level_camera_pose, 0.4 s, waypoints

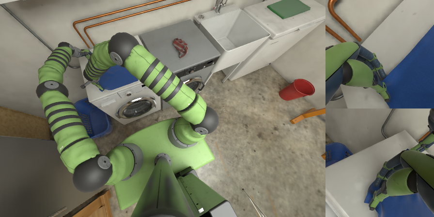R -484 731 458, 2 100 -2, -73 3 69, 30, tips 15 18 147, 23 64 144, 6 63 143. L -593 731 694, 0 100 -3, 5 -3 -100, 31, tips 15 -18 147, 23 -63 144, 6 -64 144. Camera 762, 0 93 36, 100 0 0
R379683365502600498427503569030t500500500i500500500m500500500 L352683424500600497505497400031t500500500i500500500m500500500

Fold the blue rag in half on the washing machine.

R387668367502600498428503569033t500499500i500502500m500502500 L352668416500600497505497400033t500501500i499499500m500499500
